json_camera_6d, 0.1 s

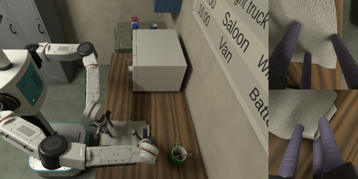R 57 287 991, -1 0 100, 0 -100 0, 36. L -159 261 1044, 22 64 74, -98 15 16, 65. Camera 1842, 0 -66 -75
{"right": {"position": [0.057, 0.287, 0.991], "rotation": [-1.000, 0.001, -0.008, -0.002, -1.000, 0.004], "gripper": 0.036}, "left": {"position": [-0.159, 0.261, 1.044], "rotation": [0.008, 0.755, -0.656, -0.975, 0.151, 0.163], "gripper": 0.065}}

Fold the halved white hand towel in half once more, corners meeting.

{"right": {"position": [0.054, 0.301, 0.971], "rotation": [-1.000, 0.000, -0.009, -0.001, -0.995, 0.099], "gripper": 0.039}, "left": {"position": [-0.160, 0.263, 1.046], "rotation": [0.007, 0.755, -0.655, -0.975, 0.149, 0.162], "gripper": 0.066}}
